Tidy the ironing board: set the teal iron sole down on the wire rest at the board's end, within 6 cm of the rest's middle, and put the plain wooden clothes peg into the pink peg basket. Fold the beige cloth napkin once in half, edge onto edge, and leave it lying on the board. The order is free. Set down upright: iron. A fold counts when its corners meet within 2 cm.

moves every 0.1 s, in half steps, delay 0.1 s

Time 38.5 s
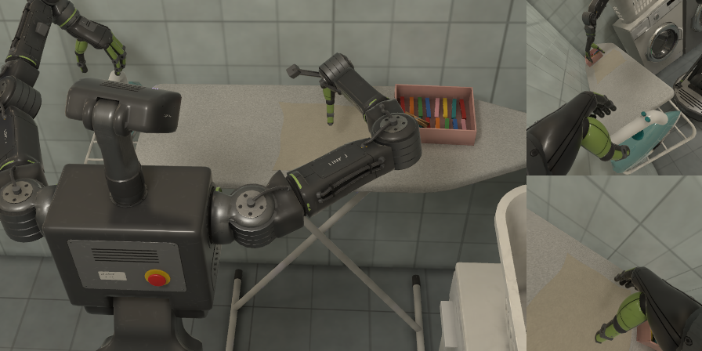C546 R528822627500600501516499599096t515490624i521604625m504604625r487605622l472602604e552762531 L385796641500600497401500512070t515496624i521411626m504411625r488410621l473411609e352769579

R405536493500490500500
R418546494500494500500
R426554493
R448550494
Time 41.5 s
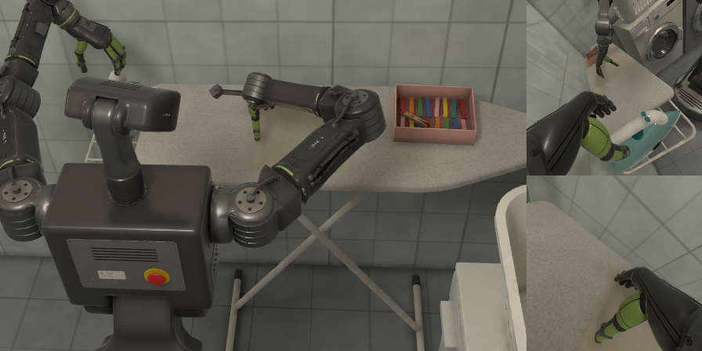C546 R484832627500600502509498600096t516490624i521604625m504604626r487605622l472602604e537764552 L385796641500600497401500512070t515496624i521411626m504411625r488410621l473411609e352769579

hold
R509494494500498500500t499513501i500486501m500489500r500488500l500490505 L522498490500492500500
R518492489 L547498481500482500500
R525490485500496500500t500512500i500488500m500489499r500489500 L567498472500472500500
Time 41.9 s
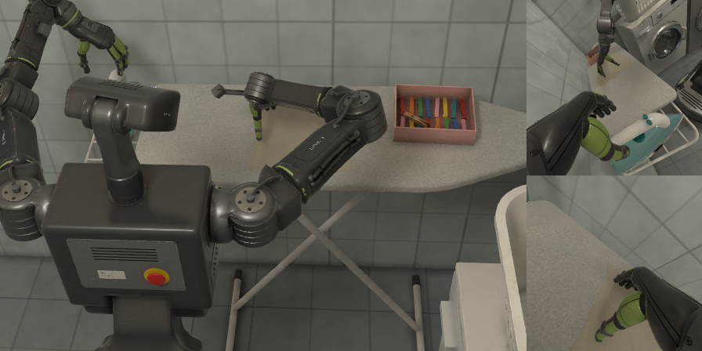C546 R485831627500600502508498600088t515494624i521596626m504598626r487598622l472597606e538764551 L388796640500600497400500508070t515496624i521411626m504411625r488410621l473411609e351770579

R530488482t500506500i500497500 L580500467500466500500
R539488479500496500500i500499500m500496500r500497500 L589500465500464500500
R544488476500494500500t500496499m500499501 L593502465500464500500
R547488477500494500500t500499500i500497500m500497500 L593506465502464498500e502514500
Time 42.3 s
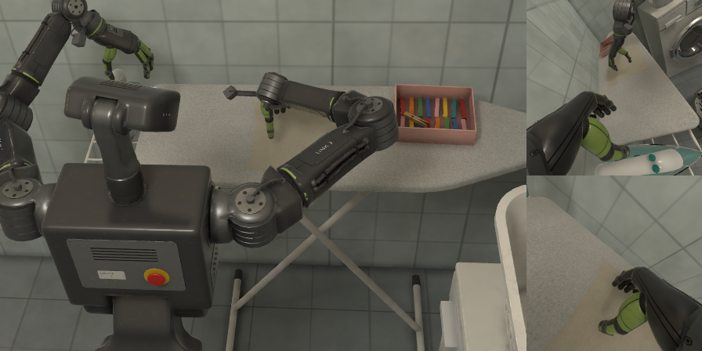C546 R493830623500600501505499600071t515504625i521589626m504590625r487591622l472592608e543763545 L405796634500600497402499483070t515496624i521411626m504411625r488410621l473411609e346778577

R547490477500494500500t500501500i500500499m500499500 L591512465502462498500
R548492475500494500500t500506500i500499500m500499500e527498458 L588518467500462500500
R546490474500494500500t500512500i500496500m500497500 L588522467500464500500
R546494474500494500500t500500499i500501500m500501500 L590530467500462500500
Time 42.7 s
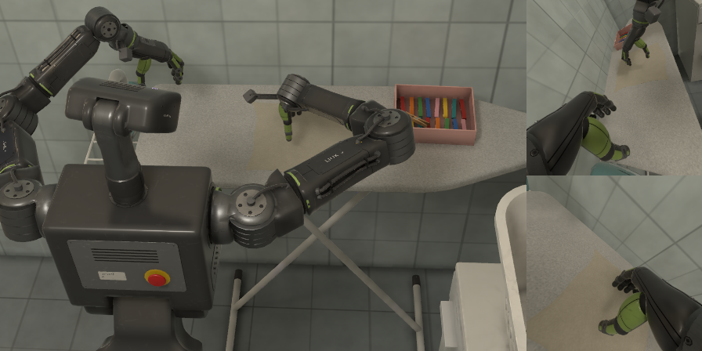C546 R503828618500600502501498600068t515506625i521588625m504589625r487590622l472592608e550763536 L425799628500600498410499456070t515496624i521411626m504411625r488410621l473411609e348780577

R547496477500494500500m500501500 L588534467502462498500
R547496477500494500500 L588540467502462498500
R548498475500494500500t500497500 L586544466502464500500
R546500474500494500500 L584546466502464500500
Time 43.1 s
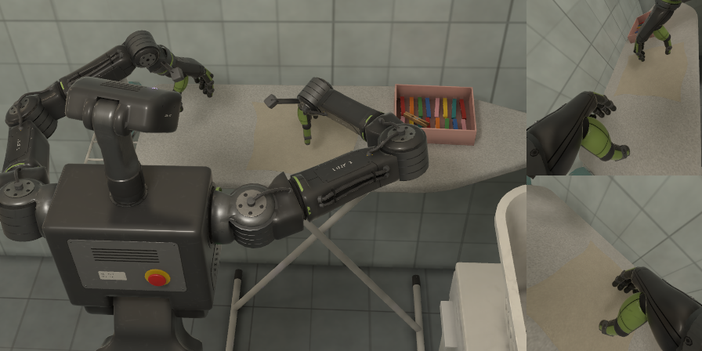C546 R514828613500600502496498600069t515505624i521589625m504589625r487590622l472592608e555765526 L445808621501600499426500433070t515496624i521411626m504411625r488410621l473411609e357783580

R545502476498494500500 L586548466502462500500
R543502478500494500500 L586546468500462500500
R541502478500494500500 L586546468502464500500
R537504479500494500500 L584546468502464500500e594498490
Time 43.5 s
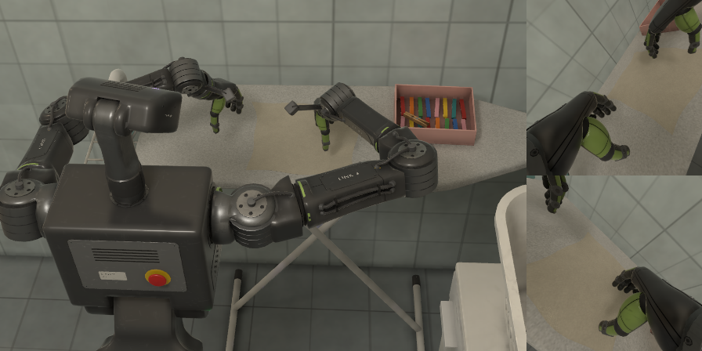C546 R524829608500600501491499600070t515504624i521589625m504589625r487590622l472592608e559767517 L465818615500600500447500415070t515496624i521411626m504411625r488410621l473411609e375787581

R530504483 L580544469502466498500e592474490
R523502486500498500500 L562532478502472498500e576470489
R516500489 L544522482502480500500e566486485
R507498493500498498500 L522510490500488500500e535496489
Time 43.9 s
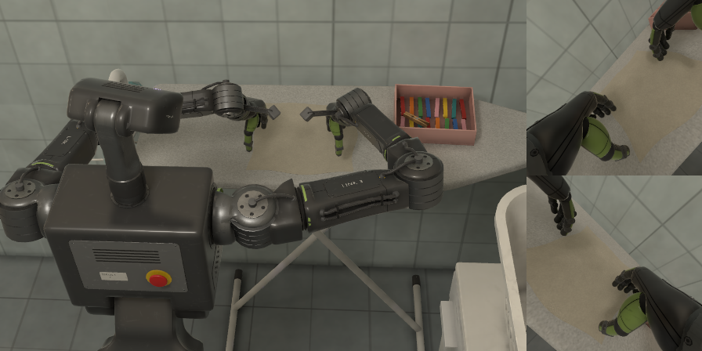C546 R531830605499600501489499599070t515504624i521589625m504589625r487590622l472592608e560769511 L481827610500600501468501405070t515496624i521411626m504411625r488410621l473411609e394784578

L505502495e513502494
Le502502498
hold
hold
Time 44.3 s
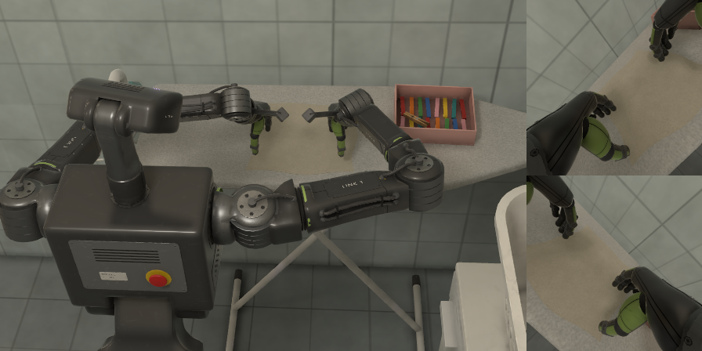C546 R532830605500600501488499599070t515504624i521589625m504589625r487590622l472592608e560769510 L483828609500600500471500404070t515496624i521411626m504411625r488410621l473411609e398784577

hold
hold
R496498499
hold
hold
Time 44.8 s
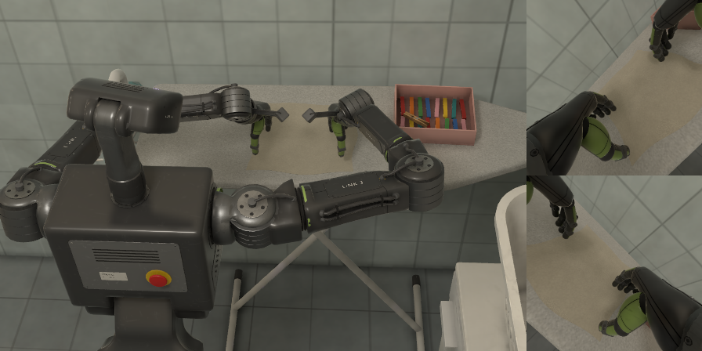C546 R532830605500600501488499599070t515504624i521589625m504589625r487590622l472592608e560769510 L483828609500600501471501404070t515496624i521411626m504411625r488410621l473411609e398784577

hold
R500518498 L500520498
R502538498500498500500 L500542498
R502542498 L500546498
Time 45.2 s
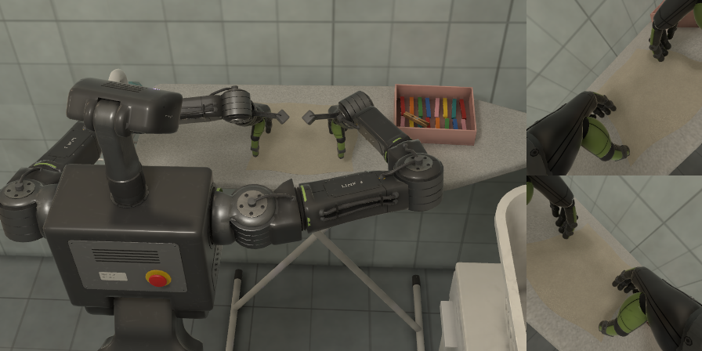C546 R532833605500600501488499599070t515504624i521589625m504589625r487590622l472592608e560769510 L483832609500600500471500404070t515496624i521411626m504411625r488410621l473411609e398785577

R500536498 L500540498500498500500
R498532498500500500500 L498534498
R496526497e495498513 L497530495
R496516499 L496516497
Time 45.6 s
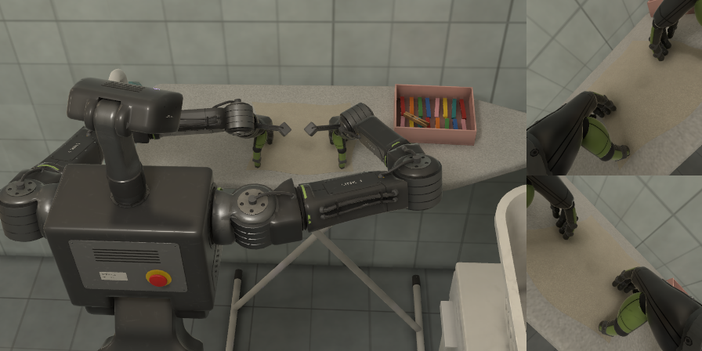C546 R532841605500600501487499599070t515504624i521589625m504589625r487590622l472592608e560771512 L484840609500600501472501404070t515496624i521411626m503411625r488410621l473411609e399790576

R498510498 L496516497
Rt502501500
L496516499500500500500m501500501
Rt502502500
Lm501500501
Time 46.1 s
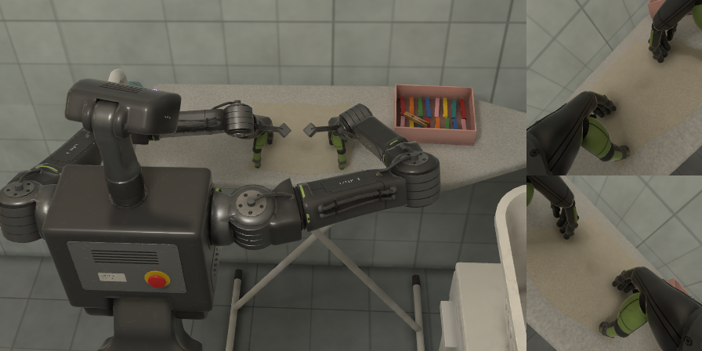C546 R532841605500600501487499599071t514503624i521589625m504589625r487590622l472592608e560770513 L483840609501600501472501404070t515496624i521411626m504411625r488410621l473411609e399790575

Rt503503501
R500508498 L496512497
R501506496t502508501i500494500m500495500r500495500l501494501 L496508497t500494501i500504500m501505501r500506500l500504501
R499506494t501506500l501493501 L497508495502500500500t500494500m500505500l500506500
R498506491t501505500i500494500r500495500l500494500 L497508493
R496506491t501505500i500495500m500495500r500495500l500496500 L498508491t500495500i500504500m500505500r500505500l499504500
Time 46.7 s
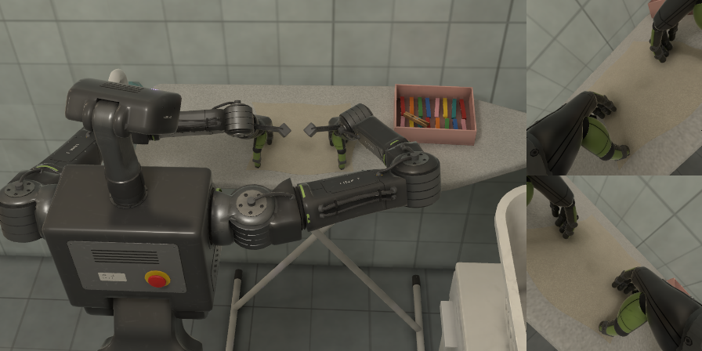C546 R532841605500600500487500599067t514504624i521585625m504587625r487586622l473587609e560770513 L483840609500600502472502404067t515495624i521414626m504412625r488415621l473415609e399790575

R496506491t501506500i500495500m500495500r500495500l500495500 L498508491t501494500i500504500m500505500r500505500l499505500
R496506491t501506500i500495500m500495500r500495500l500495500 L498508491i500504500r500505500l500506500
R496506489i500495500m500495500r500495500l500495500 L498508489t502494500i500505500m500505500r500505500
R496506489t502506500i500495500m500495500r500495500l500495500 L498508489m500505500r500505500l500505500
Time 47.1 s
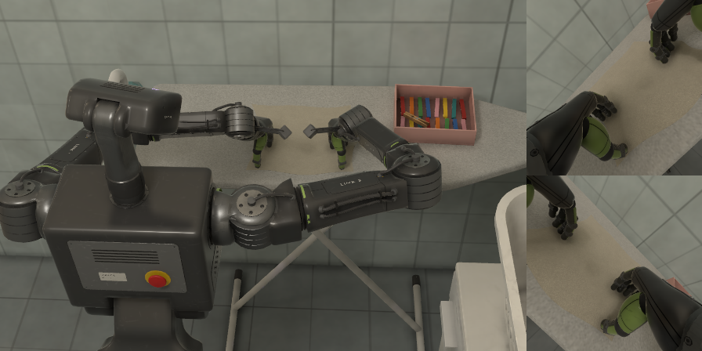C546 R532841604500600501487499599058t513508624i521579625m504583625r488581622l473580609e560770512 L484840607500600502472502404059t513491624i521417626m504416625r488420621l472422609e399790575

R496506489t503506500i500495500m500495500r500495500l500495500 L498508489t502494501i500505500m500505500r500505500l500505500
R496506489502500500500t503506501i500495500m500495500r500495500l500495500 L498508489i500505500m500505500r500505500l500505500
R494506489t503506501i500495500m500495500r500495500l500495500 L498508489500500498500t503495501i500505500m500499500r500504500l500505500
R494506489502502502500t504506501i500496500m500495500r500495500l500495500 L498508489502500498500t504495500i500506500r500504500l500505500
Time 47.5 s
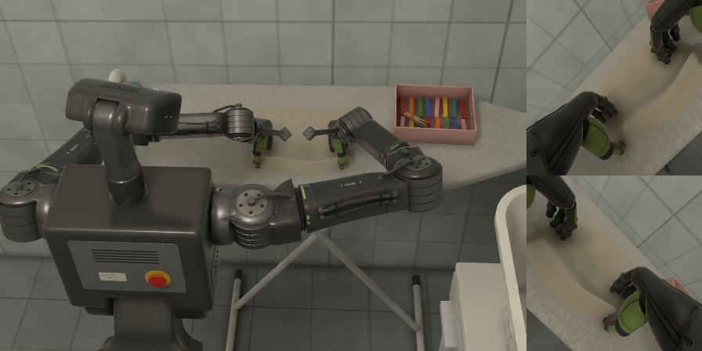C546 R532841602500600501486499599048t511513624i521573625m504578625r488575622l473574609e560770510 L484840606500600502472502404050t511486624i521422626m504421625r488426621l473427609e399791575

R496506491t504505500i500496500m500495500r500495500l500495500 L500510490t504495500i500506500m500497500r500504500l500505500
R496508491t505505500i500496500m500495500r500495500l500495500 L500510490t504495500i500506500r500504500l500505500
R494508489502500500500t505505500i500496500m500495500r500495500l500495500 L500510490i500506500r500504500l500505500
R494506489t505505501i500496500m500495500r500495500l500495500 L500510490502500498500t505496501i500507500r500504500l500505500
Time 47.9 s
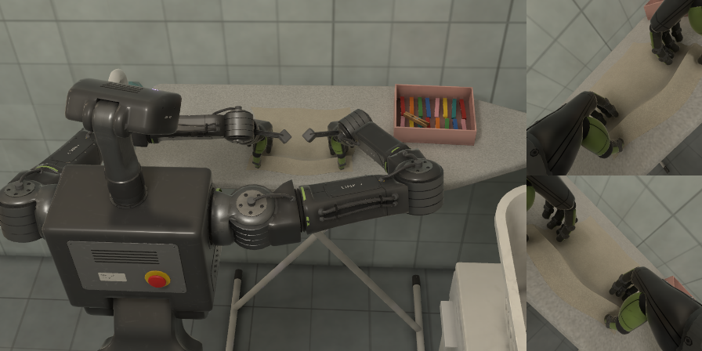C546 R531841601500600502487498599037t510518624i521567625m504572625r488568622l472568609e561771509 L484840605501600503472503404043t510481624i521427626m504419625r488431621l473433609e399791575

R494506491t506505501i500495500m500495500r500495500l500495500 L500510488t505496501i500508499r500504500l500505500
R494506491502500502500t505504501i500495500m500495500r500495500l500495500 L500510488t505496501i500508499r500504500l500505500
R494508489t505505500i500495500m500495500r500495500l500495500 L500510490502500498500t505496501i500507500r500504500l500505500
R494508489502500500500t505505500i500495500m500495500r500495500l500495500 L502510490t506496501i500505500r500504500l500505500e504500499
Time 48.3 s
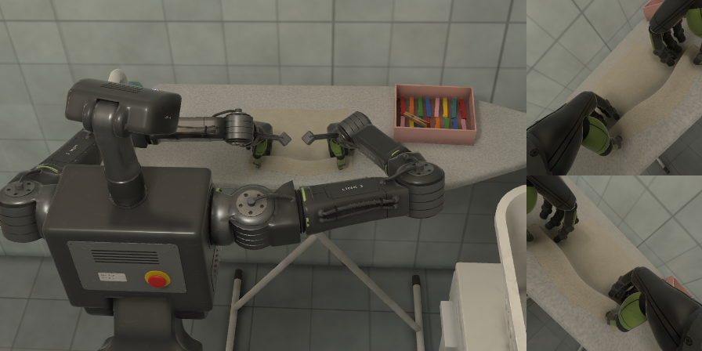C546 R531841599500600503487497599026t510523624i521562625m504566625r488562622l472562609e561771507 L484839603501600504472504404033t509476624i521436625m504419625r488436621l473440609e399791575

R494508491504502501500t506505501i500495500m500495500r500495500l500495500 L500510490t506496501i500505500r500504500l500505500
R496506491t505504501i500495500m500495500r500495500l500495500 L502510490502500498500t506495501i500506500r500504500l500505500
R494508491502500502500t505505501i500495500m500495500r500494500l500495500 L502510490t506495501i500506500r500504500l500505500
R494508491t505505501i500494500m500495500r500494500l500495500 L502510490502500498500t506495501i500506500r500504500l500505500
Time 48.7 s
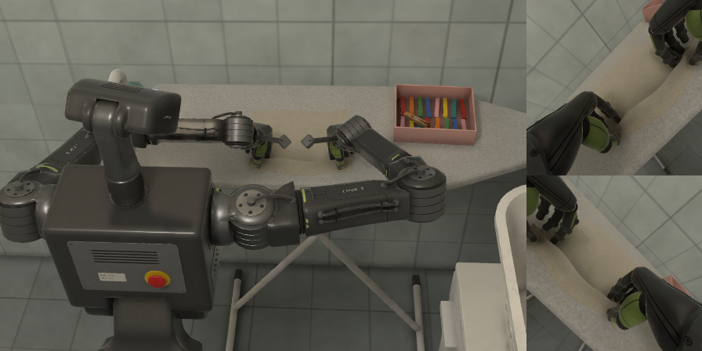C546 R531841598500600505487495599014t510529624i521556626m504560625r488556622l472556609e561771505 L484839602501600505471505404025t509470624i521442626m504419625r488441621l472446609e399791575

R494508491t505506501i500494500m500495500r500494500l501495500 L500510490t507494500i500507499r500504500
R495508493t506506501i500494499m500495500r500495500 Lt506494500i500506499r500504500
Rt505507500i500495498m500495500 Lt506495500i500506498r500504500
Rt505508500m500495500 Lt506496501r500505500
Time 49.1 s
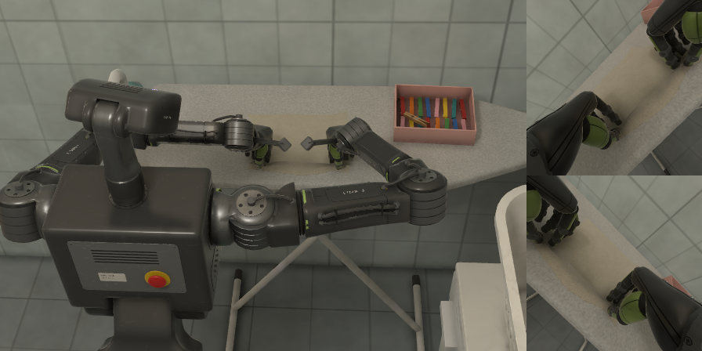C546 R530841597500600505487495599002t510534625i521550626m504553625r487549622l472550609e561772504 L484839600502600506471506404015t509464624i521449626m504419625r488446621l472451609e399791575

Rt505503500m500494500 Lt506495500r500505500
Rt506509498i499495499m500498499 Lt506494500r500505500
Rt507518494i499490496m500495497 Lt506493500
Rt508526491i498486495m500494496
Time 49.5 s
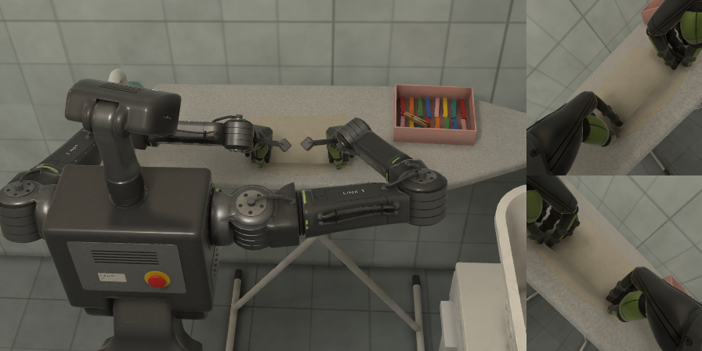C546 R530841597500600506487494599000t509535625i521550625m504550627r487547622l473549609e561772504 L484839600502600506471506404012t509462625i521451625m504419625r488452622l472451609e399791575

R498508498500500500500t508527490i498486494m501493496 Lt506492500i500499501
Lt506492499i500501500m500501500r500491500l499495500
Rt508526490m501492496 Lt506485495i499506498m500504500r500487500l500487500
Lt507475491i498513495m500508499r500490500l500490500
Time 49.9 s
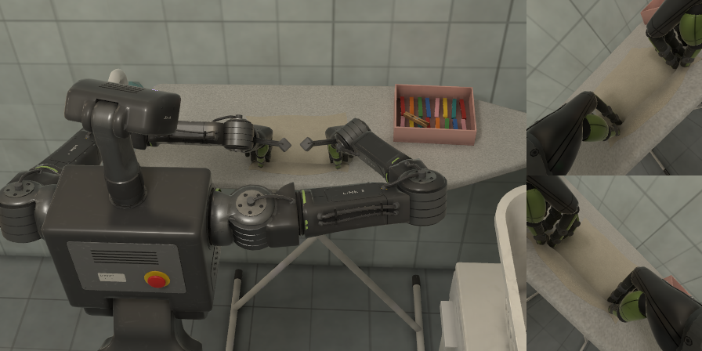C546 R530841597499600506487494599000t509537625i517549625m505552626r487547622l473549609e561772503 L484839600502600506471506404011t510460626i521449626m504419625r488452621l472450609e399791575

Lt507473490i498515494m500508499r500496500
R500504498 L498506502
hold
Lt509473490i501517493m500503499r500502500l500502500
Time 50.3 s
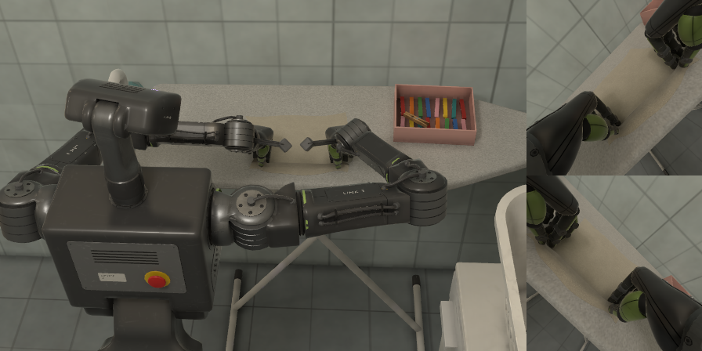C546 R530841597499600506487494599000t509537625i517549625m504552626r487547622l473549609e561772503 L485839600502600506471507404004t508457625i518448626m504427624r488442621l472440609e399791575

hold
hold
Lt507484493i494512495m500501500r500501500l500501500
Lr500501500l500501500
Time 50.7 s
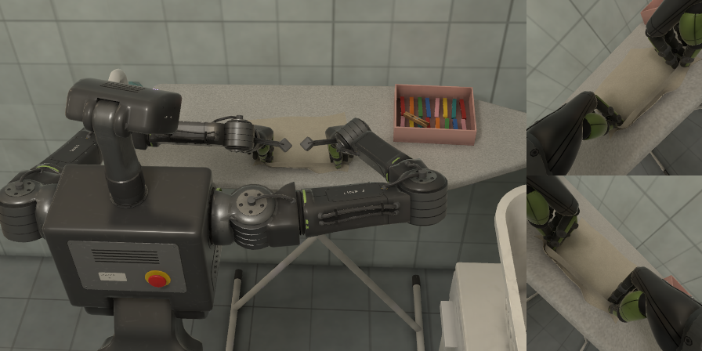C546 R530841597499600506487494599000t509537625i517549625m504552626r487547622l473549609e561772503 L485840600502600506471507404000t510445621i526453625m504429624r488444621l472442609e399791575

hold
hold
R501482496 L496482499t507486494
R501462496 L496462499
R500450498 L496450499502500500500
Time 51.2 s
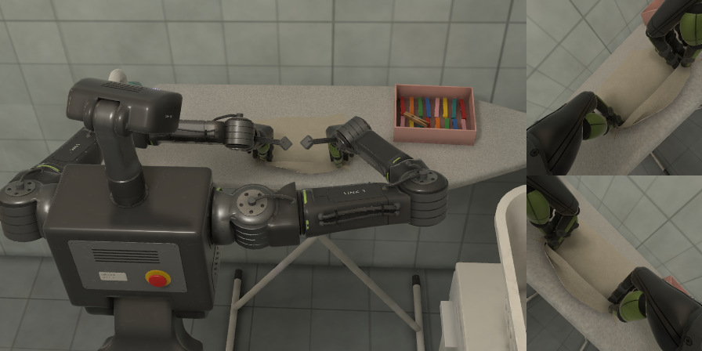C546 R530839597499600505487494599000t508537625i517549625m504552626r487547622l473549609e562772503 L485837600502600506472506404000t510444621i526452625m504428624r488445621l472443609e399791575

R499450496 L495452497
R499466496 L495468497
hold
hold
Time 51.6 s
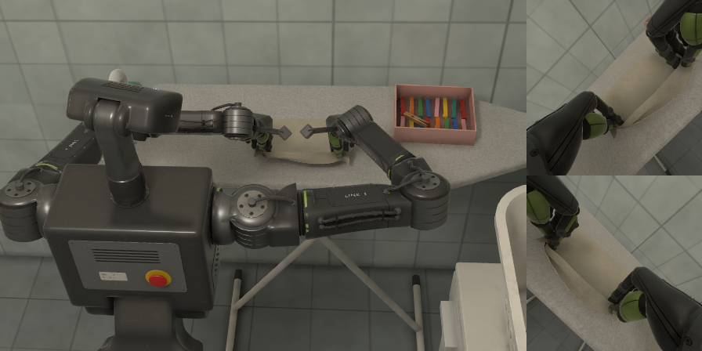C546 R530831596499600506487494599000t508537625i517549625m504552626r487547622l473549609e562771501 L485830600502600507471507404000t510444621i526452625m504428624r488445621l472443609e399787576

hold
hold
hold
hold
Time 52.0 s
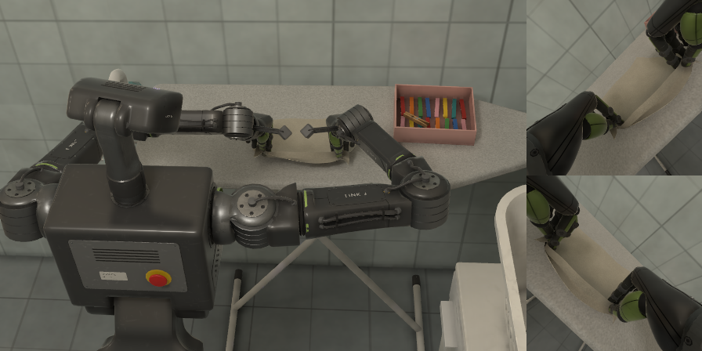C546 R530831597499600505487494599000t508537625i517549625m504552626r487547622l473549609e562771501 L485830600502600507471507404000t510444621i526452625m504428624r488445621l472443609e399787576

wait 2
R497472493 L493474495e499480504
R493446486 L486448489498500502500e494454509
R490426480498500498500 L481430482496498501500e490436510
R488416477496500497500 L478420479e492420509
